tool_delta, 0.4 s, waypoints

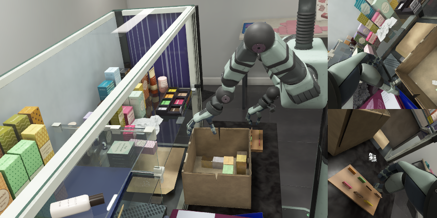R 388 964 1564, 1 100 0, -97 1 25, 17, tips 13 25 104, 17 54 105, 4 54 106, -10 55 102. L 76 724 1147, -1 100 0, 97 1 -24, 81, tips 13 10 103, 18 -89 104, 3 -89 105, -11 -90 102. Base. Camera 1093, -5 46 88, 99 11 0

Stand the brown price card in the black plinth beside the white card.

R491469547500500500501t500499500m500500500 L500501500 B500500500
